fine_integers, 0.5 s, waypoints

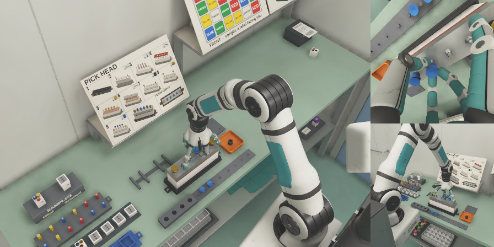R 544 -118 129, 0 0 -100, 99 -14 0, 20, tips 0 -18 146, 89 -29 145, 10 14 146, -10 15 146, -90 -29 145. Camera -5 597 1409, 41 -48 -78, -76 -65 0
54351,-11833,12939,-23674,-20636,26,1971,0,-1797,14588,8921,-2871,14537,1032,1420,14588,-1029,1482,14559,-8970,-2938,14505

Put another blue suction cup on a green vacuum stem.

54192,-11780,14164,-23670,-20631,27,3298,0,-2442,14602,11009,-3571,13149,1403,1973,14615,-1445,1978,14674,-11080,-3642,13030
